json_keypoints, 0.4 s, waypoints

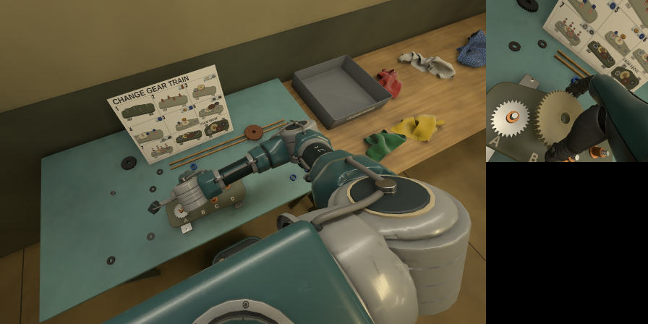R 378 49 947, -10 2 -99, 100 0 -10, 95, tips 15 -9 124, 23 101 125, 6 101 125, -10 43 56, -22 42 51. Base. Camera 109 -30 1615, 40 -19 -90, -43 -90 0
{"arm": {"points": [389.4, 47.0, 1066.0, 320.3, 49.2, 952.4, 434.9, 49.5, 941.0], "thumb": [14.7, -8.9, 124.0], "index": [23.5, 101.3, 125.4], "middle": [5.9, 101.4, 125.4], "ring": [-10.1, 43.0, 55.8], "little": [-22.0, 42.0, 50.8]}, "base": [0.0, 0.0, 0.000]}

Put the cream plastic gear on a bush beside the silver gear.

{"arm": {"points": [388.1, 44.1, 1062.0, 325.9, 45.7, 947.8, 425.8, 45.8, 937.5], "thumb": [15.2, -1.8, 125.7], "index": [23.9, 97.5, 126.4], "middle": [6.0, 95.4, 125.0], "ring": [-10.4, 42.4, 56.1], "little": [-21.5, 41.6, 51.1]}, "base": [0.0, 0.1, 0.001]}
